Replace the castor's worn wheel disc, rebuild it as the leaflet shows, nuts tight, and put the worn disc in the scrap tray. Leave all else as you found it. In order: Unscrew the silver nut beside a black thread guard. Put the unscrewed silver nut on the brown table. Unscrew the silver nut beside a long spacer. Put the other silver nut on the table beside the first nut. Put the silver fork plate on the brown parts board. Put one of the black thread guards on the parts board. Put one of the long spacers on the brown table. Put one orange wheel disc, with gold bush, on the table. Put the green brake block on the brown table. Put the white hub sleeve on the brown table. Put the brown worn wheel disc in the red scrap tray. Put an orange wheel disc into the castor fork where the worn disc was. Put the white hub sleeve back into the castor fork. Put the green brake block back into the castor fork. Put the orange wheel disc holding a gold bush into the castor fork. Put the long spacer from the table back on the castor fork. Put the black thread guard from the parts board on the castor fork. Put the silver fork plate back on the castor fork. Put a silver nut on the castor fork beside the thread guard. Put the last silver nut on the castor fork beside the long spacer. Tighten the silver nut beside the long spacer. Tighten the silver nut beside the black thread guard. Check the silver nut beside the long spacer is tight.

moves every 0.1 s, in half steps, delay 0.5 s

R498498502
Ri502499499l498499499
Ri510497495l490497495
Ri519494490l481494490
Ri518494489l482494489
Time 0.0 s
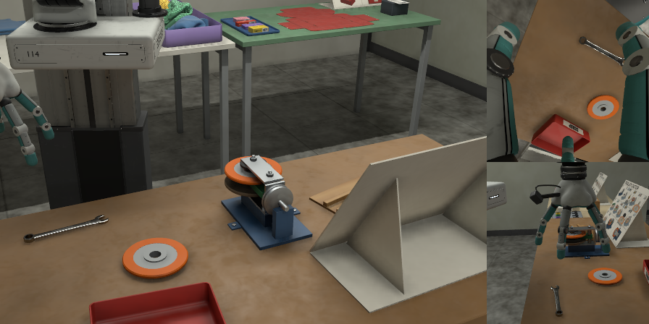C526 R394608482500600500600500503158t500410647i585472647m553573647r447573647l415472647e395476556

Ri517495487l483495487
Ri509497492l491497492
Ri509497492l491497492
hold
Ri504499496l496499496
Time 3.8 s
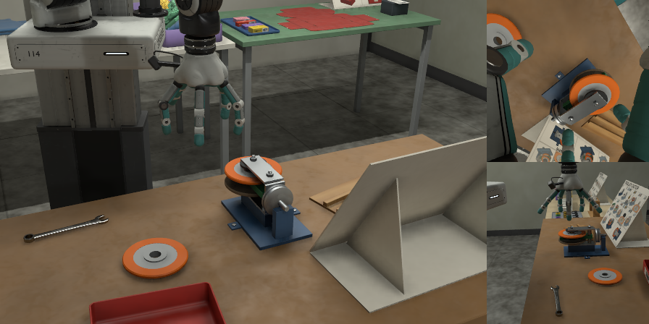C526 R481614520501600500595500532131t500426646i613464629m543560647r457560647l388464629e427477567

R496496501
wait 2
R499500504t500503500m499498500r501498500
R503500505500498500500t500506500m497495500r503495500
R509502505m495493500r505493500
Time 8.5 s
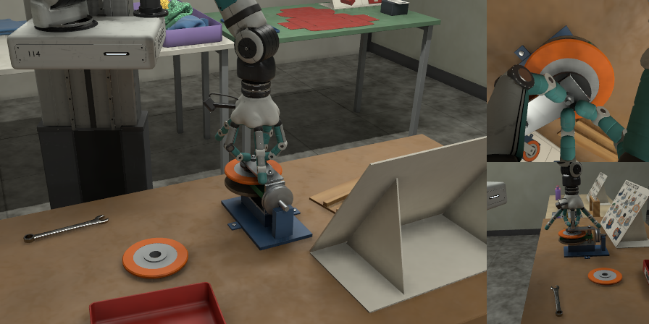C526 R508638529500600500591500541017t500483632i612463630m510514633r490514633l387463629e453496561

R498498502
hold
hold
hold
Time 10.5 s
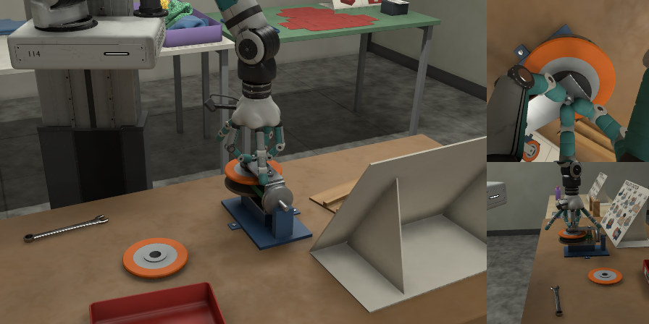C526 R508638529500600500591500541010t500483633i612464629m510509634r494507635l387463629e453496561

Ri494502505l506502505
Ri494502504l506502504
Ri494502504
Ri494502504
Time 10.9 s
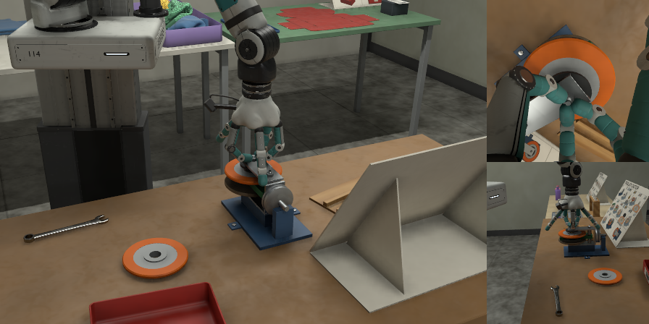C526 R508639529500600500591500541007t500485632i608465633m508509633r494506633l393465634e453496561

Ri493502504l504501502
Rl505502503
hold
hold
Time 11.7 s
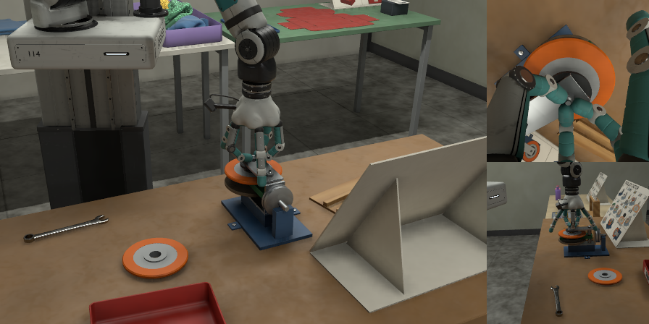C526 R508638529500600500591500541008t500485632i593469643m508509633r493506633l403468641e453496561

Ri497501501
R498498502i497501501l504502502
Ri498501501
hold
Rl505502503
hold
R498498502498494500500l506503503
R498498502500484500500
R498498502500474500500
R500498502500468500500m495495496l505506504
R500498502500464500500t500503498
R500498502500462500500r506495495l503513504
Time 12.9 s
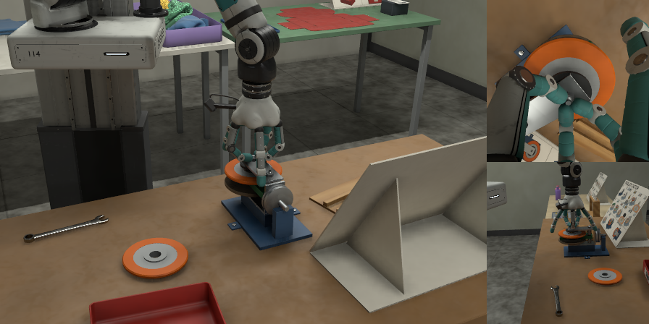C526 R508638529500600500591500541008t500485632i590471645m508509633r493506633l404468642e453496562

R500498502500508500500t500502499l500516504
Rt500501500m496491494r507494494
Rt500501499m495493494r505496495
Rm495494495
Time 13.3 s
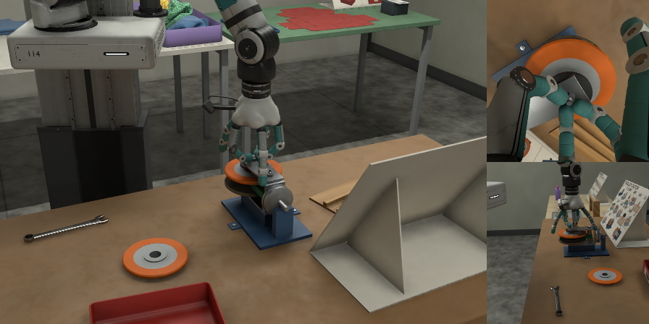C526 R508638529500600500583500556008t500486631i590471645m508511634r493507633l409456641e453496561

Rl502511503
R498498502500500500500m497496497r503498497l501507502
Rt500500501m499499499r501499499l501502501
Rt500499500m501500500r500501500l501499500
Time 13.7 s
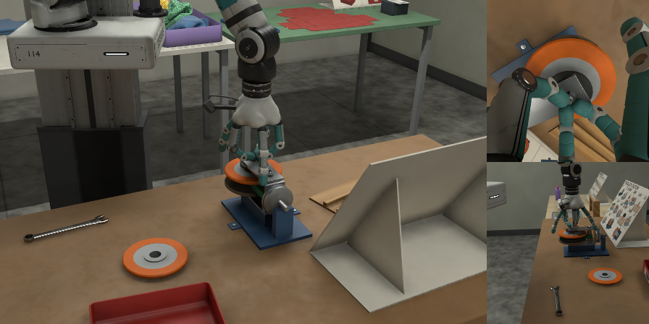C526 R508638529500600499585501553006t500488630i590471645m508510634r493506633l407459641e453496562

Rm501501500r499501500
Rt500498500
Rt500498500m501502500r499502500
Rt500497500m502503500r498503500
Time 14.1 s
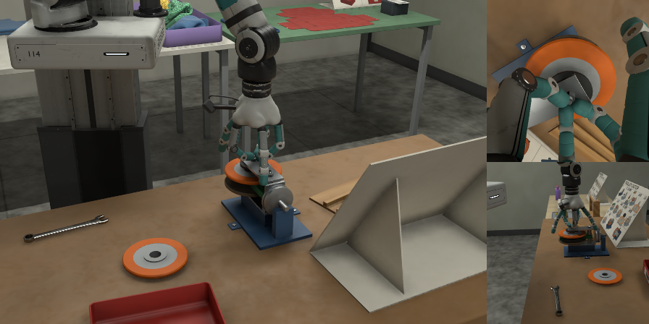C526 R508638529500600499586501551006t500488630i590471645m508510634r493506633l406461641e453496562

Rt500497501i509497495r498505500l493502497
Rt500498502i516495491m501502499r498505500l488503494
Ri516495490m500501499r499504500l486503492
Rt500500502i512496491l489502492
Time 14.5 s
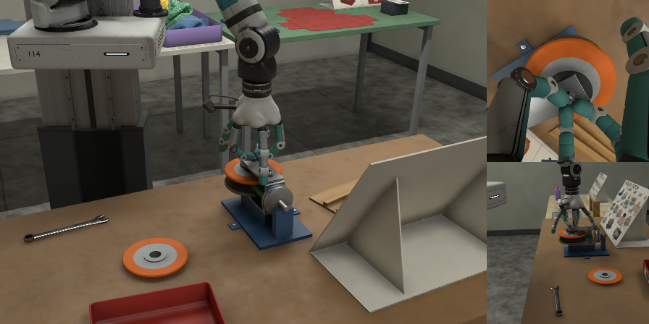C526 R508638529500600499585501553009t500487630i590471645m509511634r492507633l406459640e453496562

Rt500500501i508497493l492501494
Ri506498495
hold
hold
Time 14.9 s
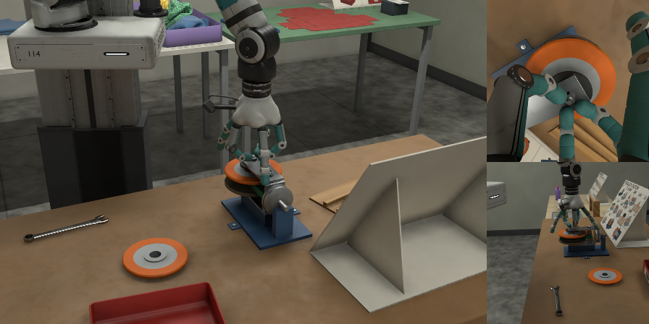C526 R508638529500600499585501553016t500484631i601467639m510514633r490512633l398462637e453496562

hold
hold
hold
R498498502500502500500
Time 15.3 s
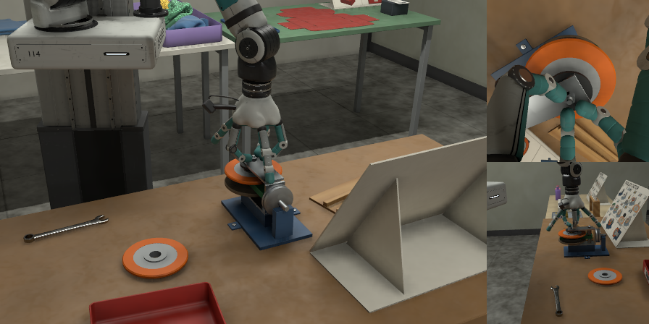C526 R508638529500600499585501553017t500484632i613463629m510514633r490513633l388463629e453496562

Rl499500500
R498498502500502500500
hold
R500498502
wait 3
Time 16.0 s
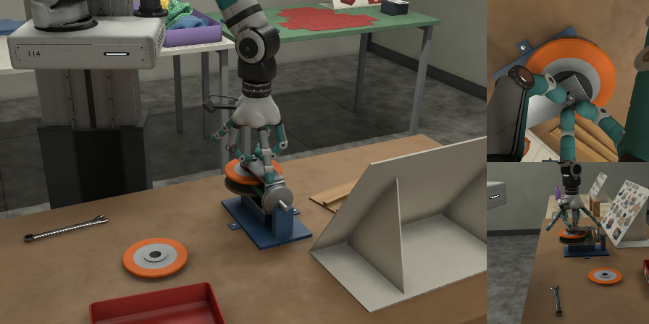C526 R508638529499600500585501552017t500484632i613463629m510514633r490513633l387463629e453496562

hold
hold
Rt500502500m498498500r502498500
Rt500505500m497496500r503496500
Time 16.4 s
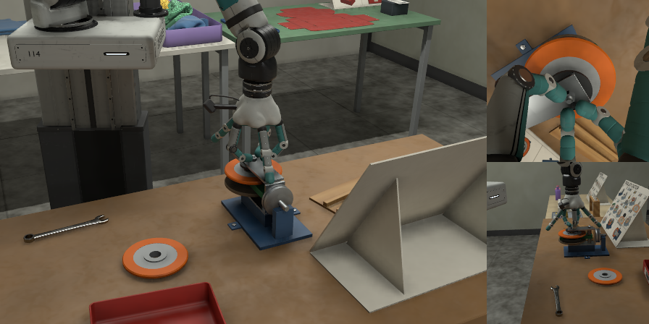C526 R508638529499600500586501552017t500484632i613463629m510514633r490513633l388463630e453496562

Rm497496500r503496500
R497498504t500499500m497496500r503496500
R497498504m497496500r503496500
Rm500500499r504495499
Rr505495501
Rt500503498m497497497r502498497l499500499
Rt500504497i498501502m496496497r502498496l501501501
R496500501i497501503l502501502
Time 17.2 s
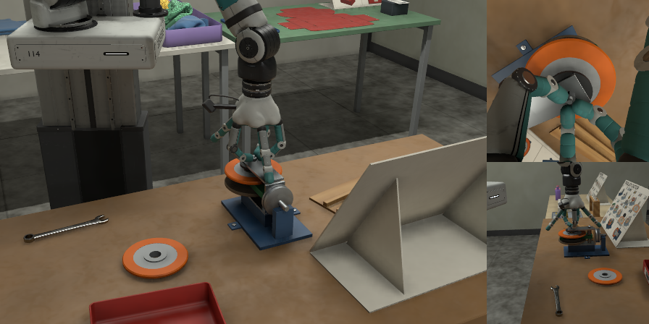C526 R508638529499600500586501552009t500485633i613463629m507510633r493509633l388463630e453496562

Rt500504497i497501503m496496497
Rt500505497i496501503m496495497r503497496l502501502
Ri496501503r504497496l503501502
Ri496501503m495494496r504496496l504501503
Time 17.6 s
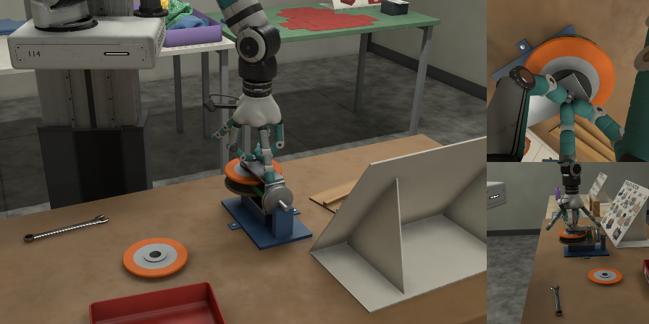C526 R508638529499600500586501552007t500485632i612464630m507509633r494506633l390464631e453496562

Rt500506496i494502505r504496495l503501502
Ri494502505m495493495r505495495l505502504
R498498502t500507495i496501503m495493494l505502504
Ri501500499m494492494r505494494l505501503
Rt500508494i502500499m494492493l502501501
Ri498501501l503501502
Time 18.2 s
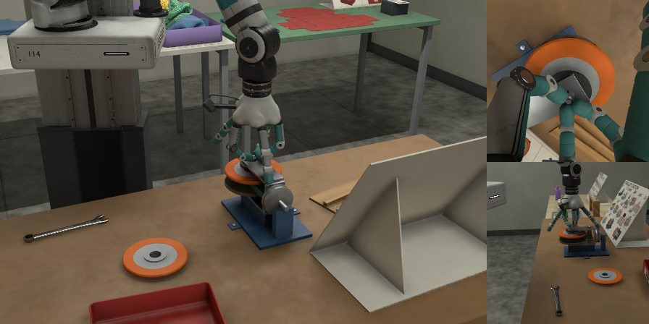C526 R508638529499600500586501552007t500485632i606466635m507510633r494507633l395466636e453496562

Ri495501503l506502503
Ri495501503
Ri495502503r507495494l505502503
Ri495502503l507502504
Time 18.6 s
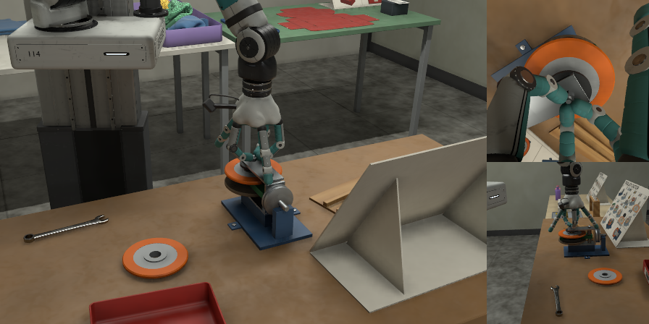C526 R508638529499600500586501552007t500485632i602467638m507509633r494506633l400468640e453496562

hold
Ri496501502
hold
hold
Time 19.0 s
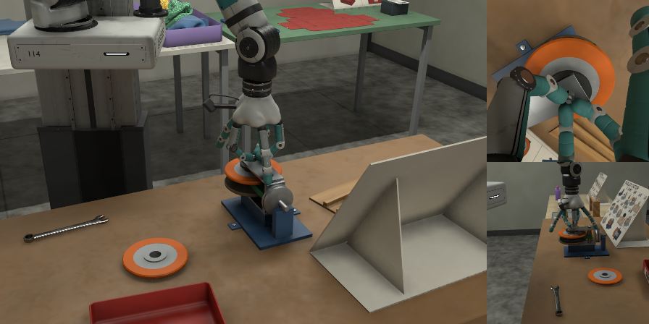C526 R508638529499600500586501552008t500485632i597468641m508509633r493506633l402468641e453496562

R498498502500498500500i497501501
R498498502500490500500
R498498502500482500500
R498498502500478500500t500509493m492491492r508494492
R498498502502478500500t500508494i499500500m493492493r507494493
R498498500502478500500t500509493m492491492r508493492
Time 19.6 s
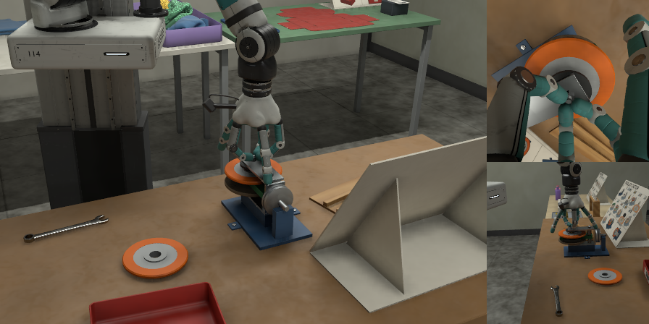C526 R508638529499600499586501552008t500486632i592470644m508509633r493506633l403469641e453495562

R498498500500476500500t500510492m492490491r508492491
R498498500500476500500t500511491m491489489r509492490
R500498502500476500500
R500498502502476500500
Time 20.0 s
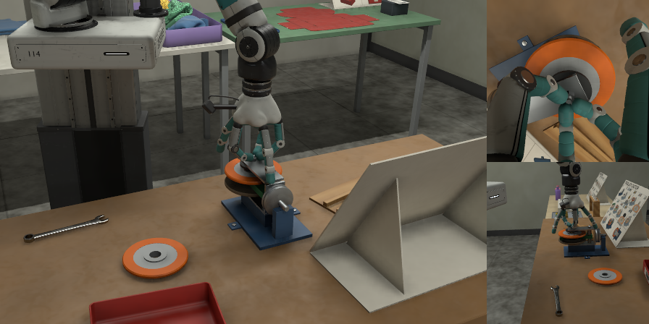C526 R508638529500600499579501562008t500486632i589471645m508509634r493506633l405466642e453495562

R498498502502476500500
R498498500500478500500
R498498500500476500500
R498498502502476500500
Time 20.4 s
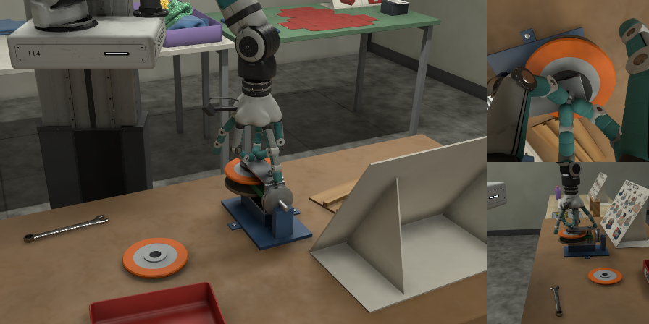C526 R508638529500600499568501574008t500486633i588471645m508510634r493506633l405465642e453495562

R498498502502476500500
R498498502500476502500t500508493m491491491r506493492l504503502
R498498502500476500500t500507494m491491492r506493493
R498498502500478500500
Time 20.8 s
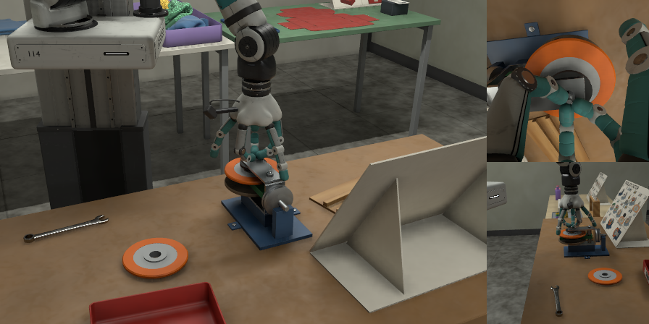C526 R508638530500600498555501583008t500487633i588471645m509510634r494506633l405464641e452495562

R498498500500480500500m492492492r506494493
R498498502500478500500
R498498502500478500500t500508493m492491491r506493492
R498498502500478500500m491491491r507493492
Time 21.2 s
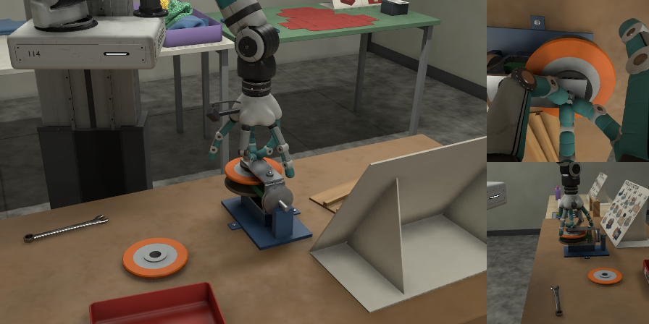C526 R508638530500600499540501592007t500486633i588471645m509509634r494506633l410471645e452495562

R498498502500478500500t500507494m492492492r506494493
R498498502500478500500
R498498502500482500500
R498498502500490500500
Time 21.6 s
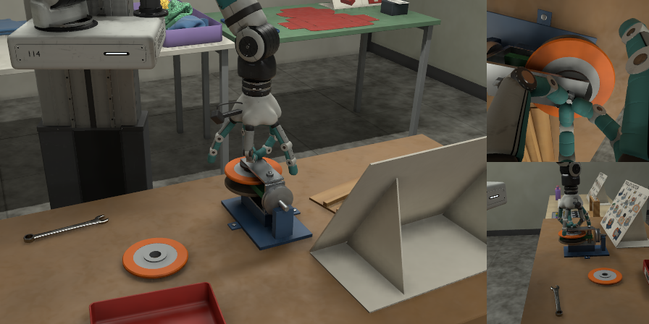C526 R508638530500600499524501597007t500486633i588471645m508509634r493506633l411471645e452495562

hold
hold
Rt500505496m495495495r504496496
Rt500501499m499499499r501499499
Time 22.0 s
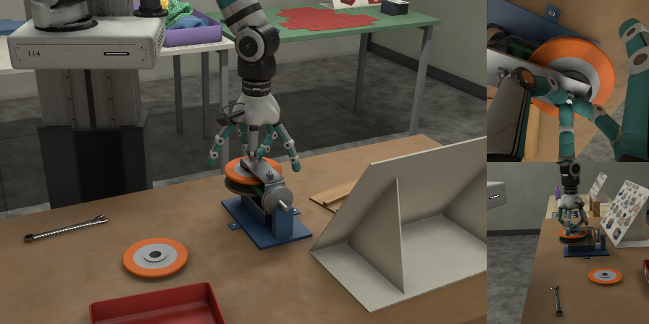C526 R508638530500600499508501600007t500486633i588471645m508509634r493506633l411471645e452495562

Rt500499500m500501500r500501500
Rm501501500r499501500
Rt500498500
Rt500498500i504499498m502503500r498503500l496499498
Rt500496500i514496492m502504499r496507500l487496493
Rt500498500i515495492m501503499r497506500l487496492
Rt500500501i517495489l487496492
Rt500501500i512496491r500502500l488496491
Rt500501500l491497492
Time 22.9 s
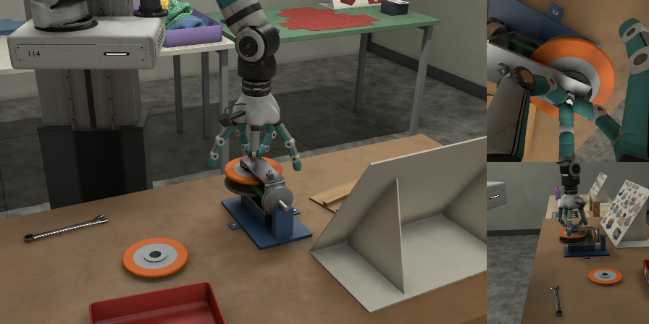C526 R508638530500600500506500600010t500484632i588471645m509510634r493507633l411471645e452495562

Ri504498496l495498495
Ri502499498
hold
hold
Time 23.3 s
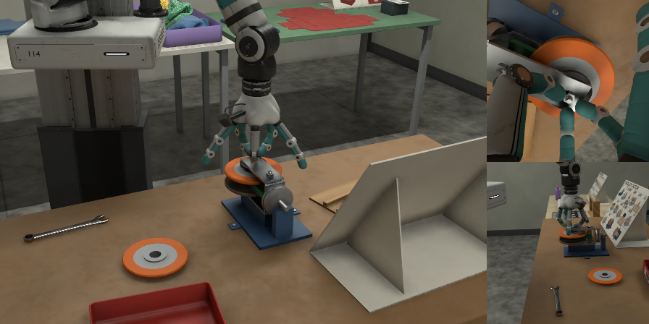C526 R508638530500600500506500600018t500482633i607466635m510513633r490513633l395466636e452495562

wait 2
R498498502500506500500
R496498501500528500500
R496498499500548500500
R496498499500554500500
R496498501500556500500
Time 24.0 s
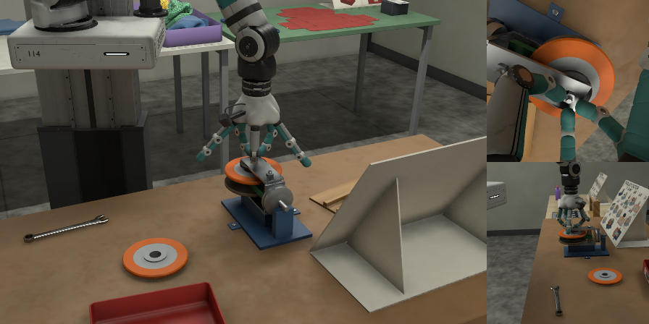C526 R508638530500600500506500600018t500483633i612463629m510513633r490514633l391465633e452495562

R496498501500556500500
R496498501500556500500
R496498501500556500500
R496498501500556500500
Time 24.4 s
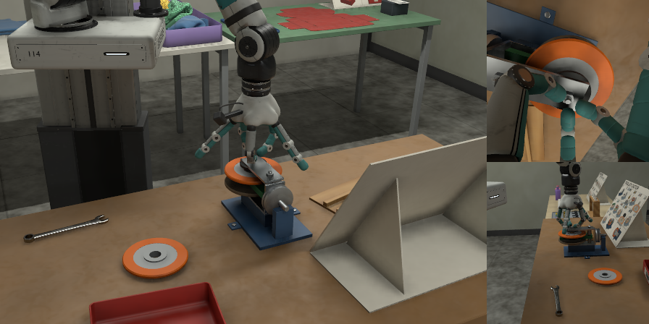C526 R508638530499600500530500596018t500483633i612463629m510513633r490514633l391465633e452495562

R498498500498556498500
R498498500498556498500
R498498502500554500500
R498498502500554500500
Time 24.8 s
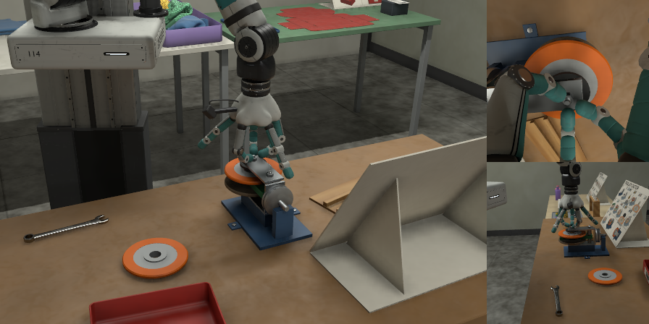C526 R507638530499600500566500575018t500483633i612463629m510513633r490514633l391465633e452495562

R498498502500556500500
R498498502500556500500
R498498502500556500500
R498498502500556498500
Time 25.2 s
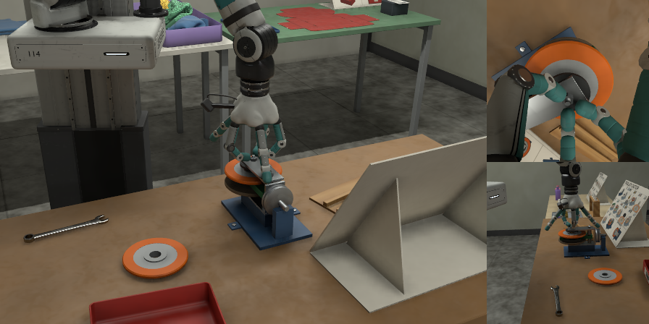C526 R507638530500600500591500542018t500483633i612463629m510513633r490514633l391465633e452495562

R498498500500556498500
R498498500500556500500
R498498502500556500500
R497498504500554500500
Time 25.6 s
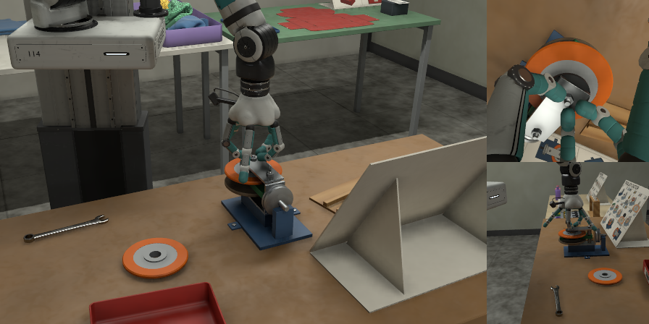C526 R507638530500600500600500501018t500483633i612463629m510513633r490514633l391465633e452495562

R498498502500554500500
R498498502500556500500
R498498502500556498500
R498498502500556498500
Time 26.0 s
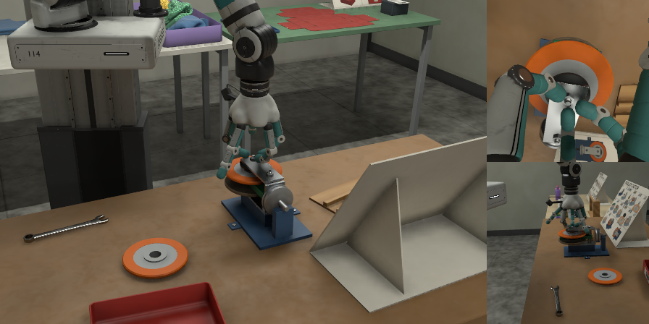C526 R507638530500600500592500460018t500483633i612463629m510513633r490514633l391465633e452495562

R498498500500556500500
R498498500500556500500
R498498502500556500500
R498498502500556500500
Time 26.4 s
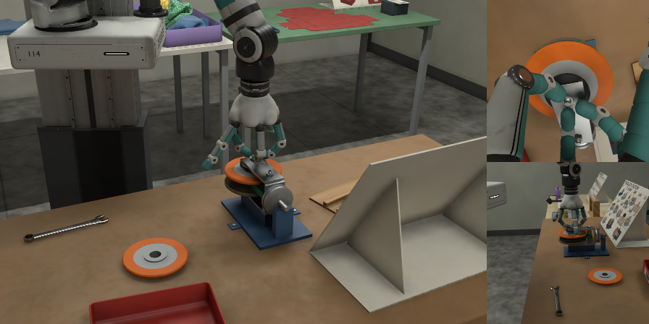C526 R507638530500600500568500426018t500483633i612463629m510513633r490514633l391465633e452495562

R498498502500554500500
R498498502500548500500
R497498504500528500500
hold
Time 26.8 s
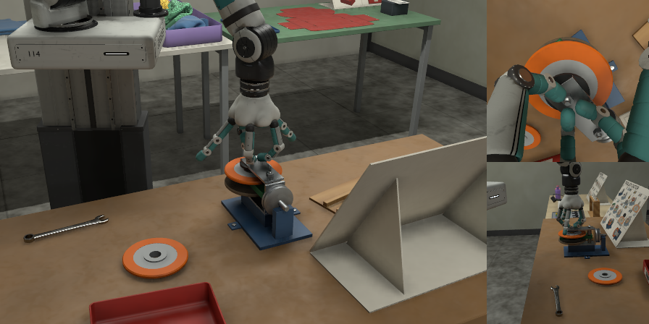C526 R507638530500600500532500405018t500483633i612463629m510513633r490514633l391465633e452495562

hold
hold
hold
hold
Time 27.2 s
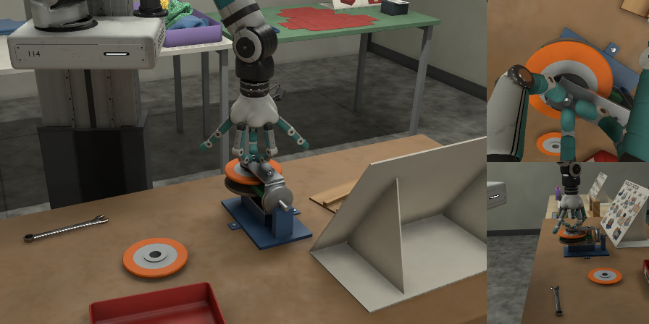C526 R507638530500600500495500400018t500483633i612463629m510513633r490514633l391465633e452495562

hold
Rt500503500m498498500r502498500
Rt500505500m497496500r503496500
Rt500505500m497496500r503496500
Rt500505500m497496500r503495500
Rt500505500m497496500r500499500
R498498502t500501499m499499499r501499499
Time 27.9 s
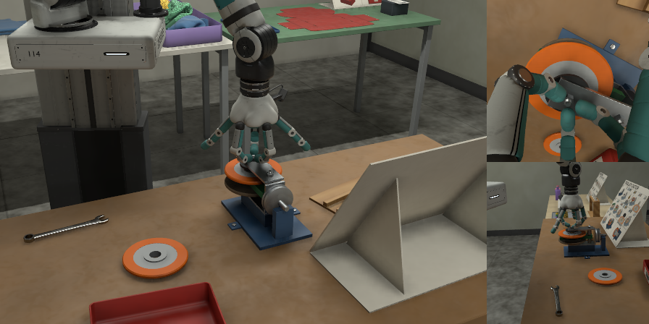C526 R507638530500600500494500400017t500484633i612463629m510513633r490513633l391465633e452495562

Rt500503497i499501501m498497497r502497497l497499497
Rt500505495i494502505m496495495r504495495l500500499
Rm497496496l504501503
Ri494502505l505501504
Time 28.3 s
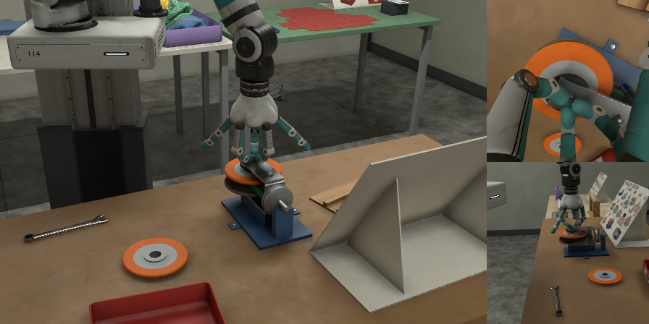C526 R507637530500600500494500400008t500489634i612463629m507510634r492510634l391465633e452495562

Ri494502505l504501503
Ri494502505
Ri494502504l501501501
Ri494502504
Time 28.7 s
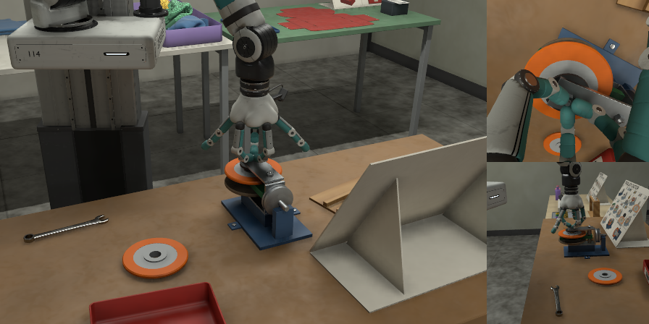C526 R507638530500600500494500400008t500489633i608465633m508510634r492510634l395466636e452495562

Ri493502504
Ri493502504
Ri494502503
Ri495502503
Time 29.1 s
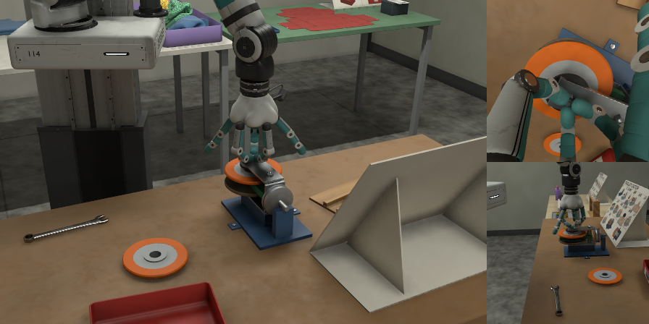C526 R507638530500600500494500400008t500489633i601467639m508510634r492510633l401468640e452495562

hold
hold
hold
hold
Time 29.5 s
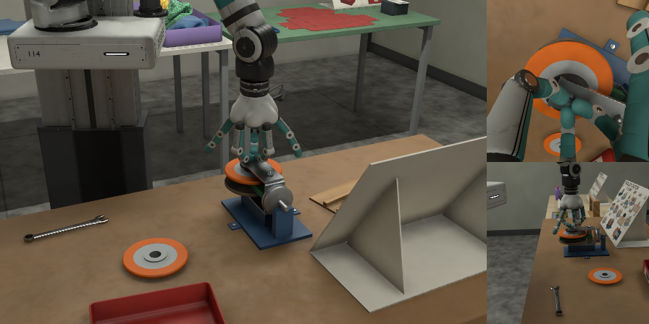C526 R507638530500600500494500400008t500489633i593470643m508510634r492510633l400468640e452495562

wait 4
R498498502500490500500
R498498502500460500500
R498498502500434500500
R498498502500422500500m496495496l501500500
R498498502500420500500t500506495m496495495r504494495
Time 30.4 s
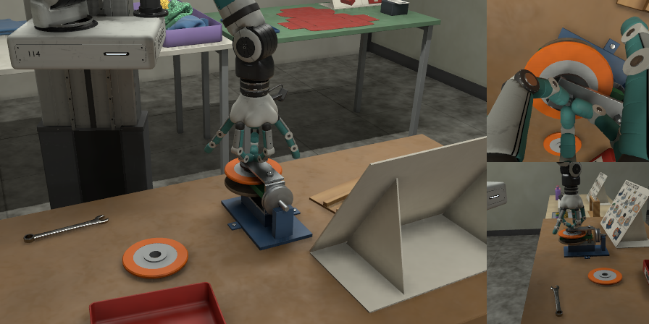C526 R507638530500600500494500400008t500489633i590471645m508510634r492510633l400468640e452495562

R498498502500420500500m495494495
R498498502500420500500t500507495l504501502
R498498502500420500500l506502503
R498498502500420500500l506502503
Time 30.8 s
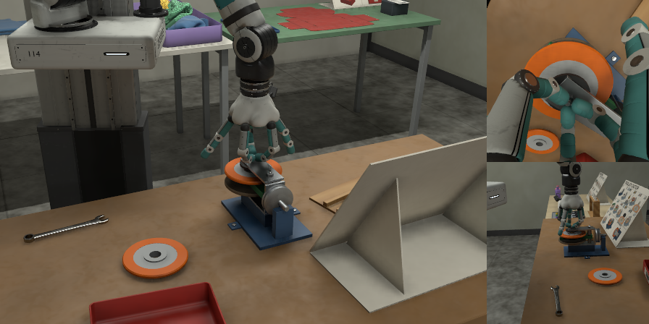C526 R507638530500600500535500406008t500489633i590471645m508510634r492510633l400468640e452495562

R498498500500420500500i499500500l505502503
R498498500500420500500l505501502
R498498500500420500500
R498498502500420500500
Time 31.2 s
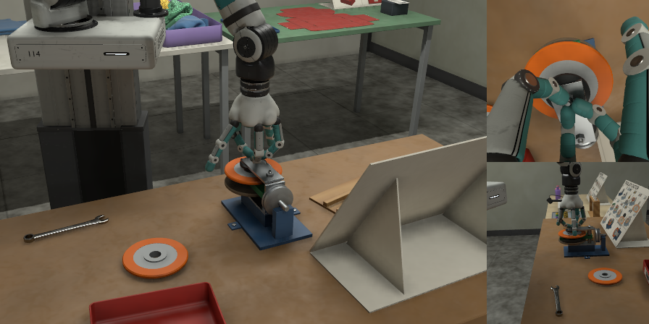C526 R507638530500600500582500442008t500489633i590471645m508510634r492510633l404469642e452495562

R498498502500420500500
R498498502500420500500
R498498502500418500500
R498498502500418500500
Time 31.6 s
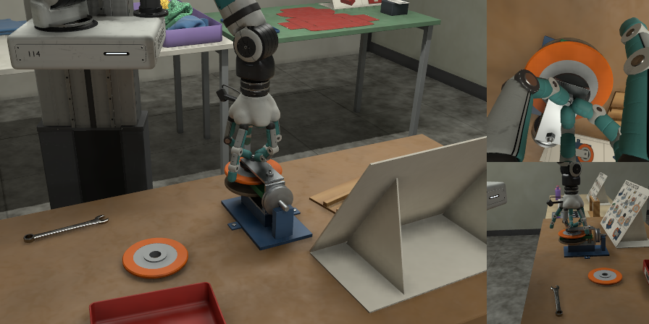C526 R507637530499600500600501498008t500489633i589471645m508510634r493510633l411471645e452495562

R500498502500418500500
R498500502502424500500m495493494r505494495
R498500502502444500500t500505496r504496497
R496500501502464500500l502504502
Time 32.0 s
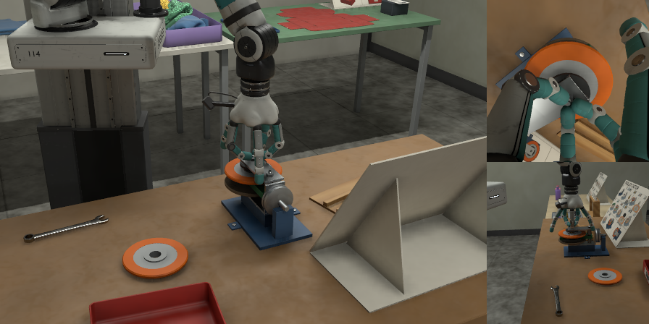C526 R507637530499600500584501555008t500489633i589471645m507510634r492511634l413463644e452495562

R496498501502472500500
R496498501500474500500
R498498502500474500500
R498498502500474500500t500504497r505497497
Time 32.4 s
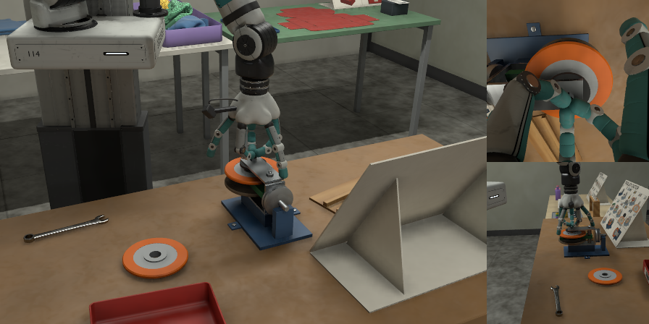C526 R507637530500600499545501589002t500492632i589471645m506507632r493507631l410469644e452494562

R498500502500474500500t500503498m498498498r505498498
R498500502500472500500r504498498
R498498502500466500500
R498498502500448500500t500504497m497497497r504497497
